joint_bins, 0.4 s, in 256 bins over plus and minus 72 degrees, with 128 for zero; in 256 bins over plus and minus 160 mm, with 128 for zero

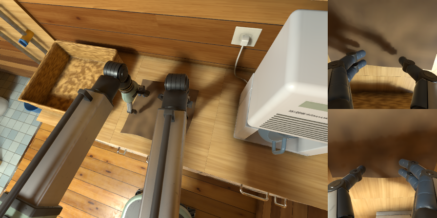R joints -10 82 266 0 -82 11, 718 -50 37, 0 0 -100, 100 -1 0, 71, tips 0 -45 146, 12 43 147, -12 43 147. L joints -2 82 259 0 -82 1, 721 151 37, 0 0 -100, -100 1 0, 70, tips 0 44 146, 12 -43 147, -12 -43 147. Torso joints 672. Camera 494 -148 705, 31 24 -92, 29 -94 -15

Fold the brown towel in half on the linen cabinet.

128 126 128 128 131 129 144 128 128 128 128 128 128 128 128 128 128 126 130 129 131 127 143 128 128 128 128 128 128 128 128 128 128
